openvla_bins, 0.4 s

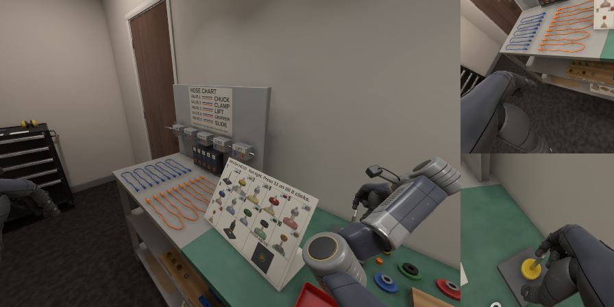R 413 188 600, -25 88 41, 23 -36 90, 32, tips 15 14 124, 15 78 125, 6 43 73, -10 40 65, -21 39 59. L -376 145 346, 0 93 36, 9 36 -93, 96, tips 15 12 123, 21 -106 124, 4 -106 125, -13 -107 122, -28 -104 102. Base. Camera 594, 0 -93 -37

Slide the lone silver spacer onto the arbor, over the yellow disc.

106 152 103 128 84 110 84 128 128 128 128 129 128 128 128 129 128 128 128 128 128 128 128 128 128 128 128 128 255 128 128 128 128 128 128 128 128 128 128 128 128 128 128 128 128 128 128
